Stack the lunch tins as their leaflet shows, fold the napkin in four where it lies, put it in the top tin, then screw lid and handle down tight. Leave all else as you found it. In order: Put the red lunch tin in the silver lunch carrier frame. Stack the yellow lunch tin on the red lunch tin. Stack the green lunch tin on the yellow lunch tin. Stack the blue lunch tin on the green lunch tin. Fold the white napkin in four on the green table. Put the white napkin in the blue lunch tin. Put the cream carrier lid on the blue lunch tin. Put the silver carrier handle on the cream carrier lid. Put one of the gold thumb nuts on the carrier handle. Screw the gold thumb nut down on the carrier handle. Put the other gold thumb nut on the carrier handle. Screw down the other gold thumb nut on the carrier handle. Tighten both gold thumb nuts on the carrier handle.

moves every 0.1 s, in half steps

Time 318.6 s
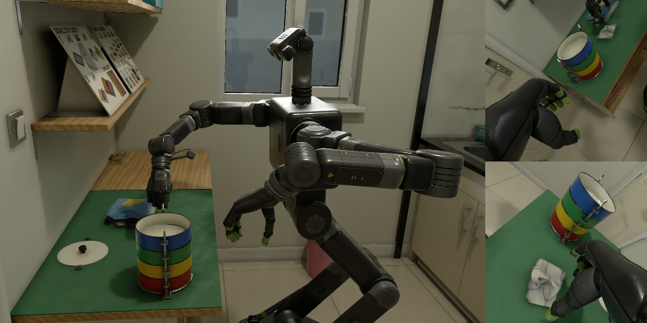C518 R440651568501600501508501400070t515488623i515603624m506544575r490540566l479539560e463586662 L509615461498600501592502462050t515485625i521421626m504420625r487421622l473418609e607573459

R498504504500514504500t500511501i500484501
R495508505501522506500t500512500i500489500
R495508507501528506500t500510500i500489500
R493508507501532508500t500511500i500488500
R493508509501534510500t500511500i500488500
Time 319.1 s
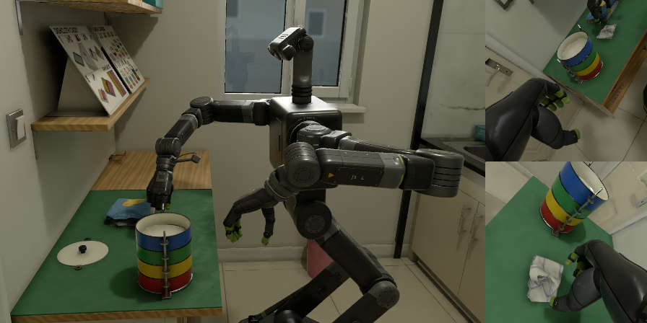C518 R439653569496600502488501401040t515507625i515579626m506544575r490540566l479539560e463583664 L509615461498600501592502462050t515485625i521421626m504420625r487421622l473418609e607572459

R495508509503534510500t500510500i500488500e502488504
R495508507503536508500t500510500i500494500
R493508507501536508500t500509500i500494500
R493510507501536508500t500510500
R493510507503536510500t500502499i500494499
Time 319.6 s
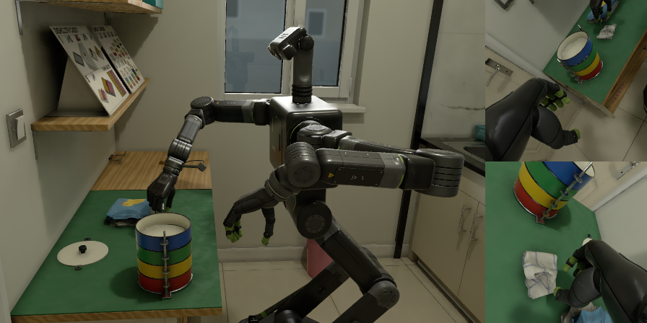C518 R437655571489599506458501409018t515522625i515567626m506543574r490540566l479539560e464584665 L509615461498600501592502462050t515485625i521421626m504420625r487421622l473418609e607572459

R495512505503536508500t501512497i502486496m500500497r500500498l500501498
R496512503503536506500t500503500i500501500m499500500r501500500l500501500e494522481
R494512503505536507500t501508499i501495499m500500499r500500499l500500499
R496514503505536507500t500497501i499507502m500500501r500500501l500499501
R496514503503536506500t500498501i499505501m500500501
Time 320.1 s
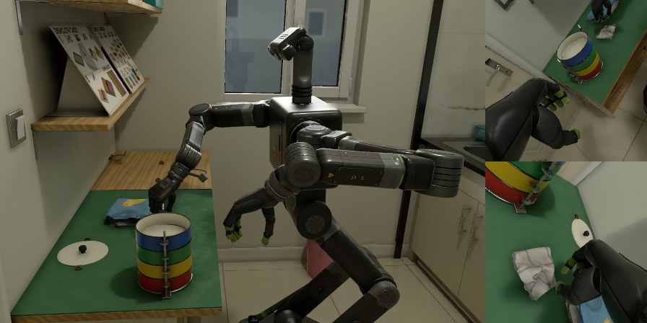C518 R436658572486598514431500427007t516530623i516561624m506543573r490540565l479539559e463591660 L509615461498600501592502462050t515485625i521421626m504420625r487421622l473418609e607572459

R496514503503536504500t499497501
R494512503505534505500
R494514501505532505500
R496512502503526504500e494510469
R498508504502518502500
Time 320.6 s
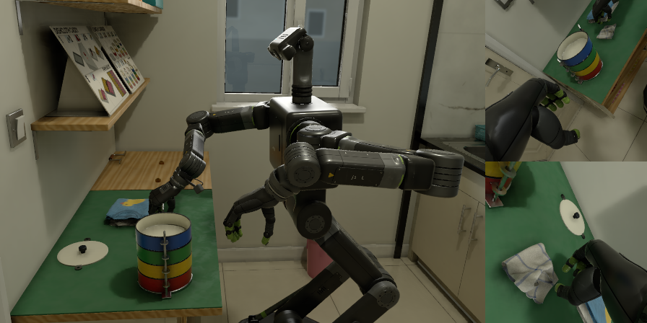C518 R435661573487597521414499448013t515527624i515566625m506544575r490540566l478539560e461596652 L509615461498600501592502462050t515485625i521421626m504420625r487421622l473418609e607572459

R500502504502510500500
R500502504
R500500502500500500500
hold
hold
R498502500500502500500
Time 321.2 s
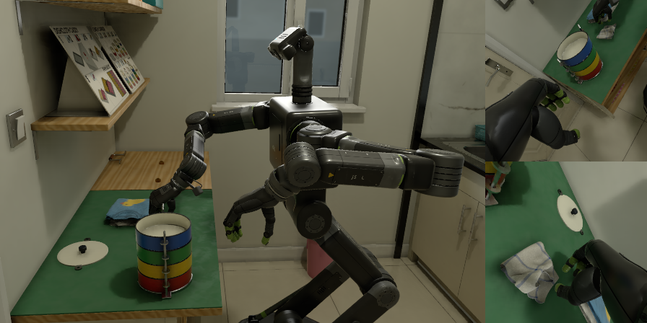C518 R435662573487597522411499454013t515527624i515566625m506544575r490540566l478539560e461596651 L509615461498600501592502462050t515485625i521421626m504420625r487421622l473418609e607572459

R496506500498506500500
R496510500496512498500
R494514499496514498500
R494518499496516498500
R494520499496516498500
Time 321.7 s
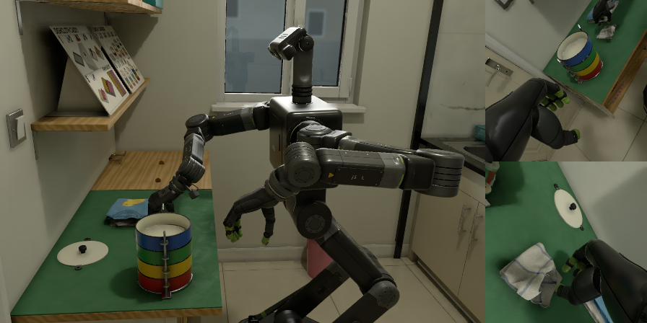C518 R434665573491597521407499463013t515527624i515566625m506544575r490540566l478539560e461599649 L509615461498600501592502462050t515485625i521421626m504420625r487421622l473418609e607572459

R494518501496514498500
R494520501496510500500
R496518502
R498516502500502500500
R500512502
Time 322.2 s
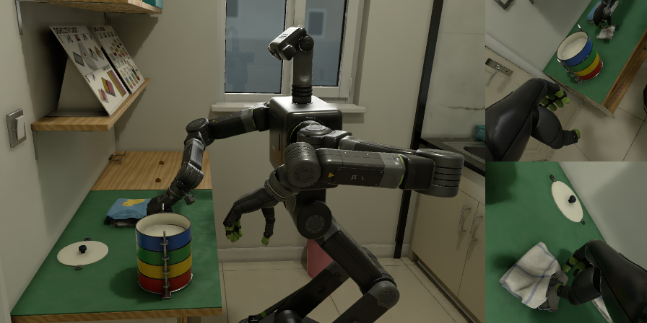C518 R434670572493598520405500470013t515527624i515566625m506544575r490540566l478539560e462603648 L509615461498600501592502462050t515485625i521421626m504420625r487421622l473418609e607572459

R500510500
hold
hold
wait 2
R498498504t500502500i499499500
R498496504t500506500i500495500
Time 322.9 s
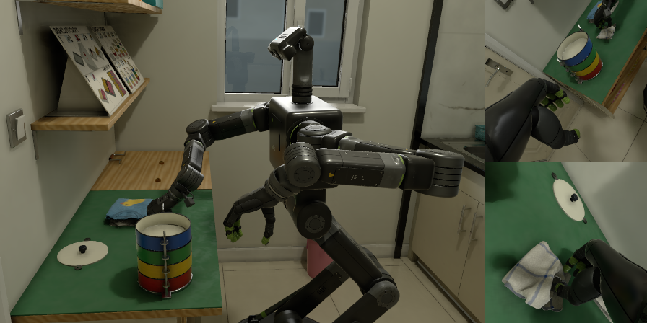C518 R434671572493598520405500470012t515528624i515566625m506544575r490540566l478539560e462604647 L509615461498600501592502462050t515485625i521421626m504420625r487421622l473418609e607572459

hold
Rt500505500i501494500
Rt500505500i501495500
Ri501495500
Rt500505500i500494500
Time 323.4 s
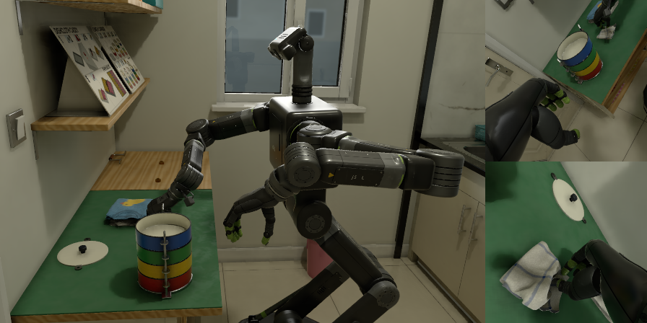C518 R434671572493598520405500470000t515536625i516558626m506544574r490540566l478539560e462604648 L509615461498600501592502462050t515485625i521421626m504420625r487421622l473418609e607572459

Rt500505500i500495500
R500496502t500505500i501494500
R500492502t500505500i501494499
R496488503t500506499i501493498
R491488505t500507499
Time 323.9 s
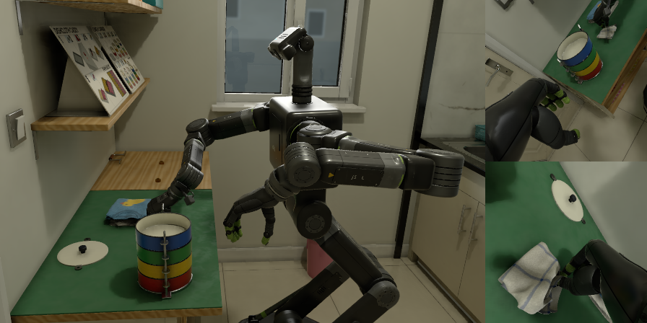C518 R433670573493598520405500470000t515540625i517553626m506544574r490540566l478539560e462603648 L509615461498600501592502462050t515485625i521421626m504420625r487421622l473418609e607572459

R494492503t500505498
R496496502t501510496i502489496m500500498r500500498l501501499
Rt502515494i503483494m500500497r500500497l501500497
Rt502518493i503482493m500500497r500500497l501500497
Rm500500497r500500497l501500497
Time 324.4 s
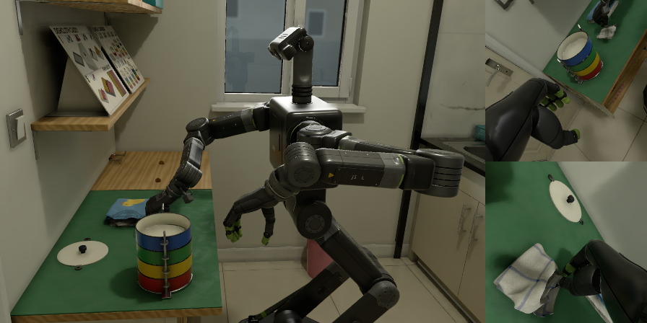C518 R433669573493598520405500470000t515540625i518552626m506544572r490540563l479539557e462602648 L509615461498600501592502462050t515485625i521421626m504420625r487421622l473418609e607572459

Rm500500497r500500497l501500497
Rt502516494m500500497r500500497
Rm500500497r500500497l500500498
Rm500500497r500501497l500500498
Rm500500497l500501498
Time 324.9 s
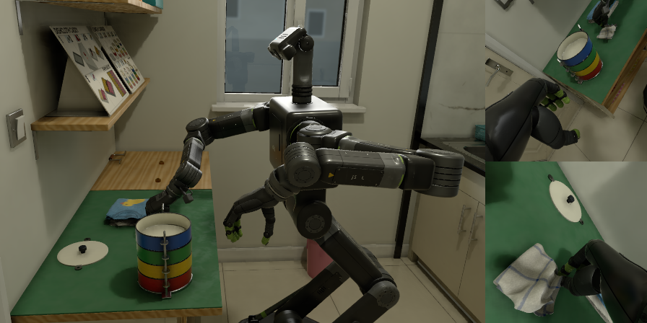C518 R433669573493598520405500470000t514542624i521550626m506544567r491540559l479539553e462602648 L509615461498600501592502462050t515485625i521421626m504420625r487421622l473418609e607572459

Rm500500497
Rm500500497r499501498l500501499
R498498502500498500500m500501498l500501499
R496498503500496500500r499501499
R493498505500492500500r500502499l500501499e497488506
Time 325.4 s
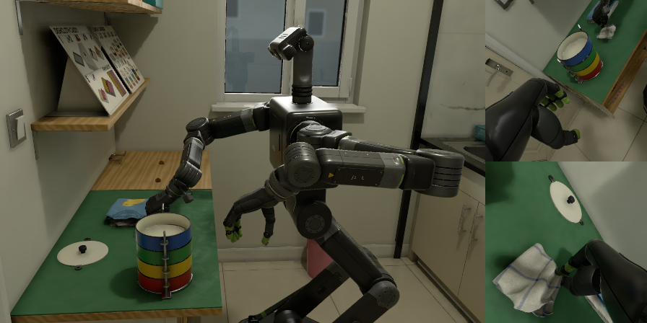C518 R432669573493598520405500469000t514542624i521550626m506544563r490541556l479541551e462602649 L509615461498600501592502462050t515485625i521421626m504420625r487421622l473418609e607572459

R493500505500490500500
R489500507500488500500
R489502509502486500500
R487502508502484500500
R489502507500484500500
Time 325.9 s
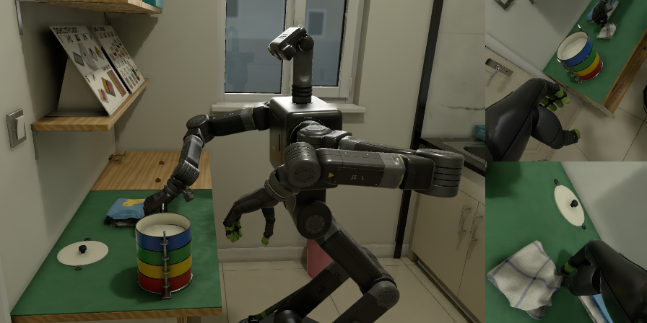C518 R430669574491597520409500458000t514542624i521550626m506545563r490543556l478541551e462600651 L509615461498600501592502462050t515485625i521421626m504420625r487421622l473418609e607572459

R489502509500482502500
R491502509502482502500
R491502507502482500500
R491502507500484500500
R493502505500488500500
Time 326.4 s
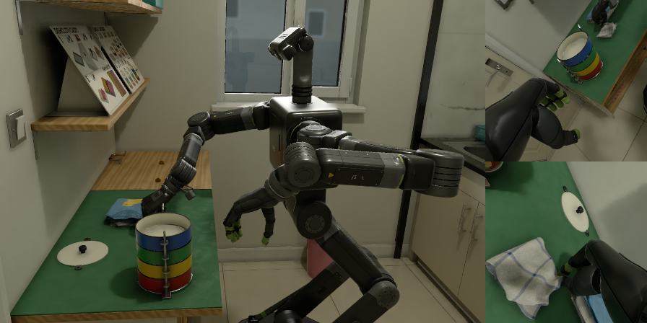C518 R427670576487597520417500445000t513542624i521550626m506545563r490543556l478541551e463598655 L509615461498600501592502462050t515485625i521421626m504420625r487421622l473418609e607572459

R498502504500492500500
hold
hold
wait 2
Rt503512496i498488495m500500501r500500501l500500501
Rt502502499i497497498m500499505r500499504l501499503
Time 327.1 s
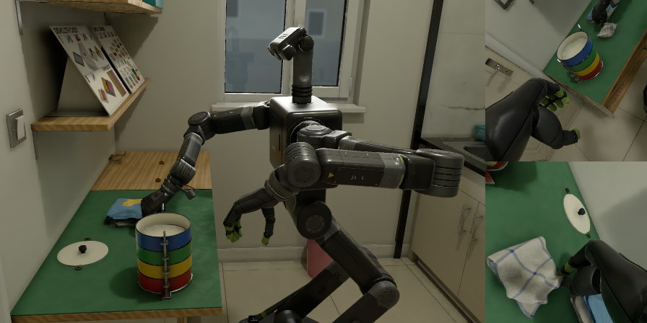C518 R427670576486597519419500442000t512542624i520550626m506545563r490543556l478541551e463598656 L509615461498600501592502462050t515485625i521421626m504420625r487421622l473418609e607572459

Rt503493500i496508500m500500506r500498508l501498507
Rt505491501i498510500m500498508r500499505l500499504
Rt506491501i498510500m500500506l500499502
Rt502495500i499505500m500500502r500500502l500500502
Rt501499500m500501502
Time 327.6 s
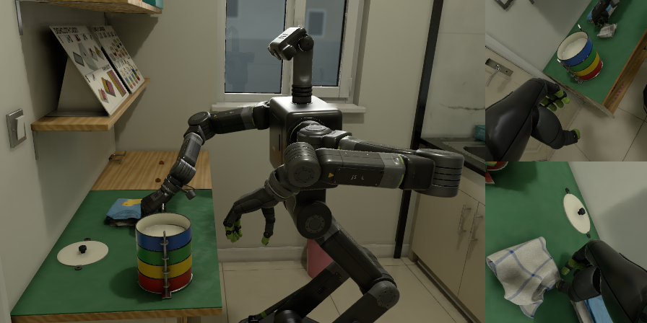C518 R427670576486597519419500442004t515533625i516560625m506543573r490541562l478540556e463598656 L509615461498600501592502462050t515485625i521421626m504420625r487421622l473418609e607572459

Rt499500500l500500502
R497500506t499501500r500500502
R495498509l500500501
R494494513r500499501
R496490516
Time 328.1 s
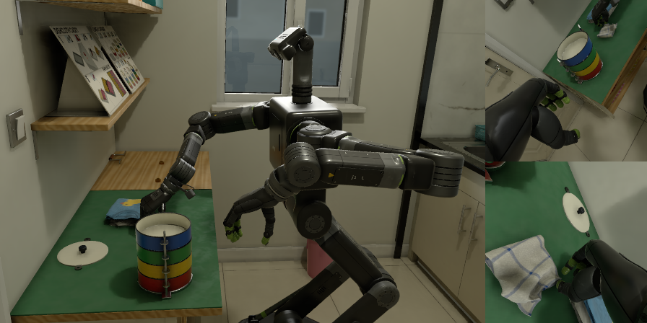C518 R426670577486597519419500442004t515533624i515561625m506544574r490541566l478539559e463598657 L509615461498600501592502462050t515485625i521421626m504420625r487421622l473418609e607572459

R498484518
R500476518e500480514
R502468514500496500500
R507464509500490500500
R512460501500484500500
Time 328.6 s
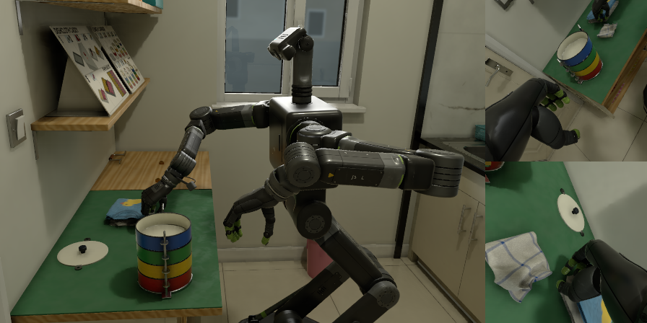C518 R427664581486597519420500440004t515533624i515561625m506544574r490540566l478540559e464593662 L509615461498600501592502462050t515485625i521421626m504420625r487421622l473418609e607572459

R513458495500478500500
R514460488500474500500
R514462486500474500500
R511474489500480500500
R504490497
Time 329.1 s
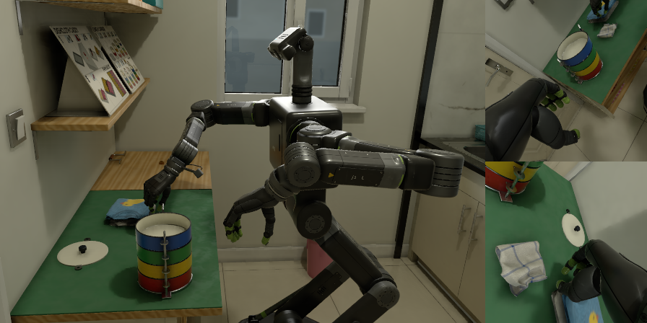C518 R431654578481597516434499424004t515533624i515561625m506544574r490540566l478540559e464587665 L509615461498600501592502462050t515485625i521421626m504420625r487421622l473418609e607572459

R500498500
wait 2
Rt500499500
Rt500493501i500509502m500500506r500500502
Rt500478503i499524503m499504525r500497517l501497509
Rt500464500i501535500m498529544r498517545l500503532
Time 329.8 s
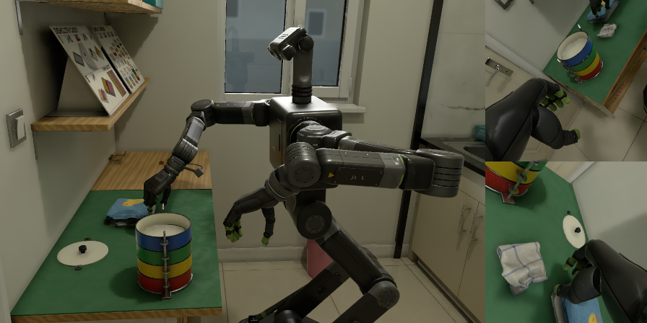C518 R431654578481597515435499424018t515525626i515572628m506543584r490538571l479538562e464587665 L509615461498600501592502462050t515485625i521421626m504420625r487421622l473418609e607572459

Rt500463497i505533497m496551541r497549552l496532547
Ri506521496m499551523r497565534l490561533
Rm501532507r500543511l493556511
Rm501517500r500520499
Rr500509498l502510496
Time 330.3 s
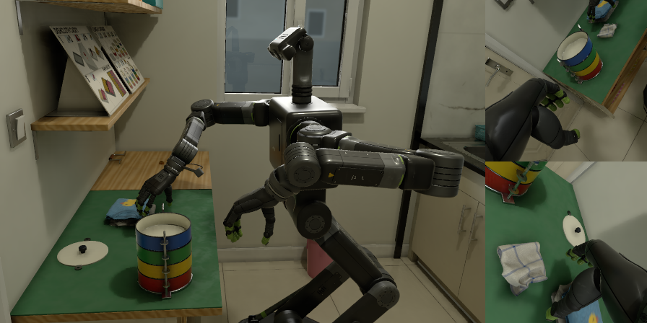C518 R431654578481597515435500424096t515488623i521602625m504604626r488601622l471599605e464587665 L509615461498600501592502462050t515485625i521421626m504420625r487421622l473418609e607572459

Rr500507499l501506497
hold
hold
Rl500501499
Rt500504501i500501500m500498500r500499500l500499500
R500500500500496498500t500511501i500495500m500493500r500493500l500495503
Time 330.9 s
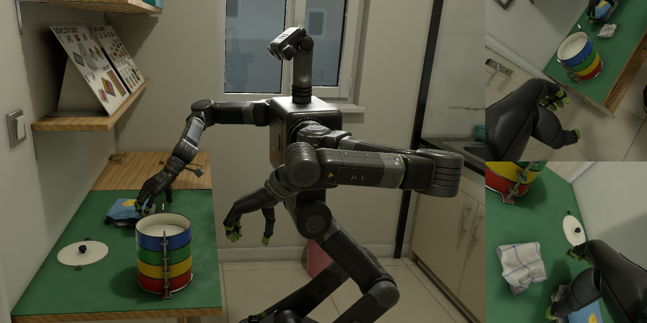C518 R431654578481597515435500424096t515491624i521602625m504605625r488606622l472601604e464587665 L509615461498600501592502462050t515485625i521421626m504420625r487421622l473418609e607572459

R502502496498492498500t500516501i500490500m500487500r500488500l500493504e498490498
R505502491498486496500t500513500i500489499m500487500r500489500l500490504
R508504485497480494500t500512500i500490499m500487500r500489500l501490503
R511504479497472494500t500513500i500488500m500488500r500489500l500491502
R513504477497468492500t500514500i500486500m500488500r500489500l500490501
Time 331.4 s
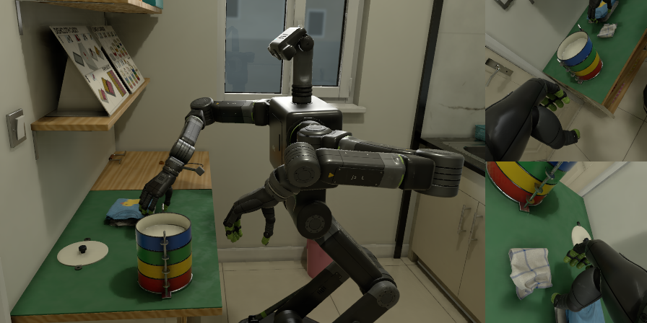C518 R433655574483598511447501415061t515510624i521586625m504586625r488589622l473587609e464585664 L509615461498600501592502462050t515485625i521421626m504420625r487421622l473418609e607572459

R513504475497468492500t500512500i500487500m500488500r500489500l500487500
R511504475497468492500t500509500i500488500m500488500r500488500l500489500
R511506473497466492500t500502500i500496500m500490500r500488500l500496500
R509506473495466491500t500502500i500496500m500495500r500495500l500496500
R511508477495468491500t501500500i500499500m500501500r500496500
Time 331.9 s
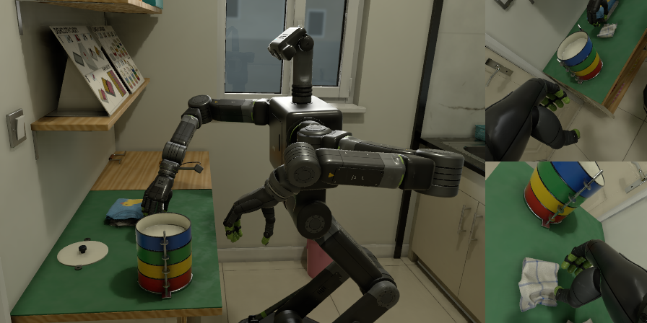C518 R436657566489599504477501403033t515522624i520570625m504570625r488572622l472573609e462582660 L509615461498600501592502462050t515485625i521421626m504420625r487421622l473418609e607572459

R513508479497468492500t501509498i500495499m500499499
R513508477497466492500t500502500i501499500m500499500
R513512473497466490500t500507499i500497500m500497500
R513518473497468490500t499497501i500502501m500501501
R513524475499470490500i500501500m500500501
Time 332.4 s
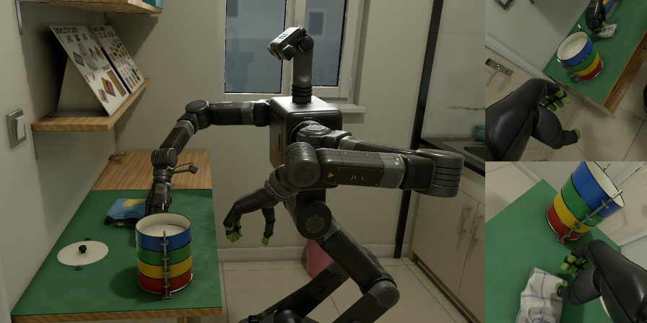C518 R440659560496600500503500400025t515528624i521567625m504569625r488570622l472572609e460586654 L509615461498600501592502462050t515485625i521421626m504420625r487421622l473418609e607572459

R510530481499476492500e496534469
R508534485499482494500t500499500m500499500
R503536492
R500534498500496500500
R498526502
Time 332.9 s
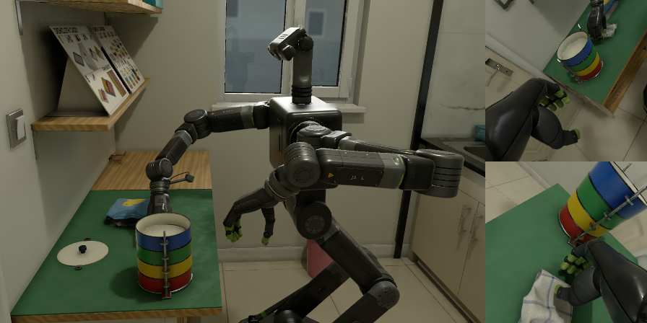C518 R442668556500600499517499401029t515525624i521569625m504569626r488570622l472572609e460594648 L509615461498600501592502462050t515485625i521421626m504420625r487421622l473418609e607572459

R498518504
hold
hold
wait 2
R500502502
hold
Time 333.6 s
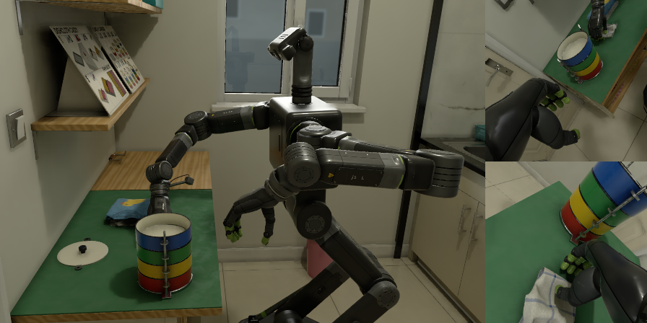C518 R441671557500600499517499401029t515525624i521569625m504569626r488570622l472572609e460596648 L509615461498600501592502462050t515485625i521421626m504420625r487421622l473418609e607572459

R498504502
R498506500
R498506500
R500506502
R500506502
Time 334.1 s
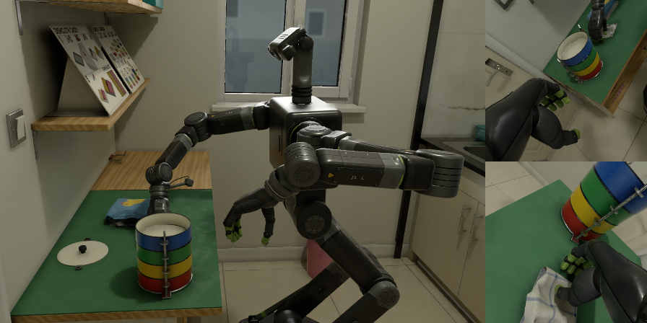C518 R441672556500600499517499401029t515525624i521569625m504569626r488570622l472572609e460597648 L509615461498600501592502462050t515485625i521421626m504420625r487421622l473418609e607572459

R500506502
R500498502
hold
hold
hold
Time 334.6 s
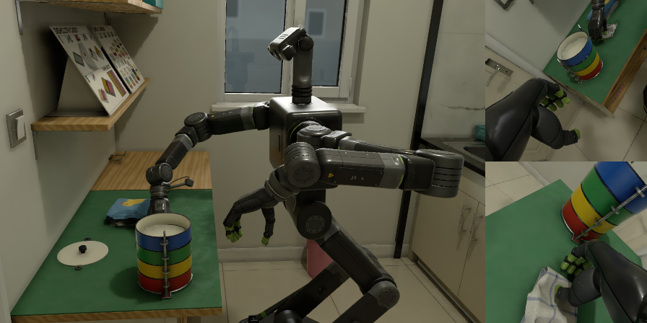C518 R441672557500600499517499401029t515525624i521569625m504569626r488570622l472572609e460597648 L509615461498600501592502462050t515485625i521421626m504420625r487421622l473418609e607572459

hold
R500500502
hold
R500502502
R500504502
R500506502
hold
Rt501499501
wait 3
Rt501502500m500498500r500498500l500498500
R499506506t500506500i500496501m500494500r500494500l500495500
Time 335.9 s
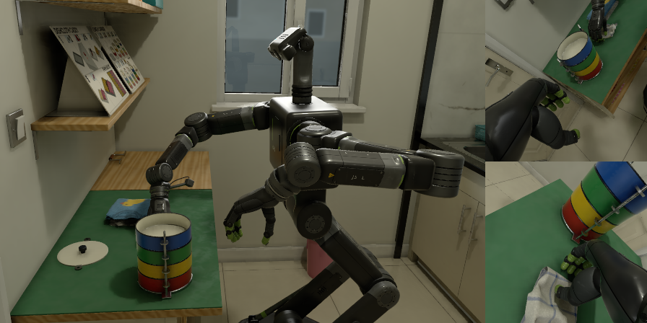C518 R441672556500600500517500401029t515525625i521569625m504569626r488569622l472571609e460597647 L509615461498600501592502462050t515485625i521421626m504420625r487421622l473418609e607572459

R499506508l500495500
R499506508t500506500i500495500m500494500r500494500l500495500
R499506508t500506500i500493500m500494500r500494500l500495500
R499504508t500506500i500493500m500494500r500494500l500495500
R499504510t500506500i500494500m500494500r500494500l500495500
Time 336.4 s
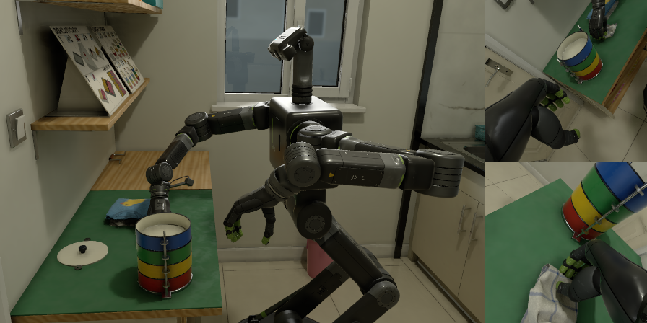C518 R441672558500600500517500401012t515532625i521560626m504559626r488560622l472563609e460597649 L509615461498600501592502462050t515485625i521421626m504420625r487421622l473418609e607572459

R499506508t500507499i500493499m500494499r500494500l500495500
R499506508t500507499i500493499m500494499r500494500l500494500
R499504508t500507500i500494500m500494500r500494499l501494500
Ri500495500m500494500r500494499l501494500
R500506504t500507499i500493498m500494499r500495500l500494500
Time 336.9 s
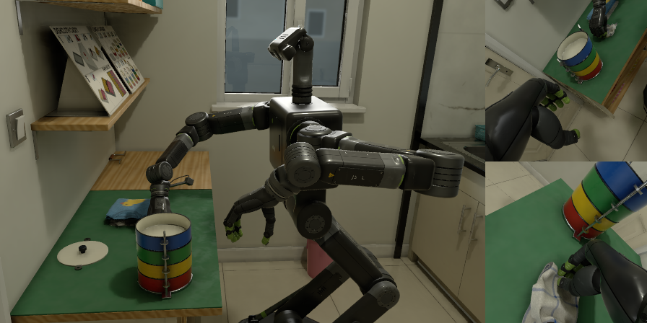C518 R441672559500600499517500401000t515538625i521554627m504552626r488551622l472555609e461597650 L509615461498600501592502462050t515485625i521421626m504420625r487421622l473418609e607572459

Ri500495499m500498499l500495500
Rt501510497i499493498m500497498
Rt501514495i499491497m501496498
Rt501516494i499491496m501495497
hold
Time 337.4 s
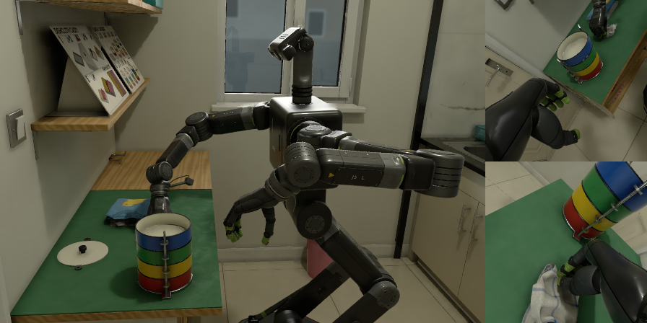C518 R441672560500600499517499401000t515539625i522551626m504551626r488547622l472549609e461597650 L509615461498600501592502462050t515485625i521421626m504420625r487421622l473418609e607572459

hold
Ri498491497m500495498
R500504502t502522491i498487495m500493497
R500502502t504532485i497481492m501490495
Rt504534483i498481491
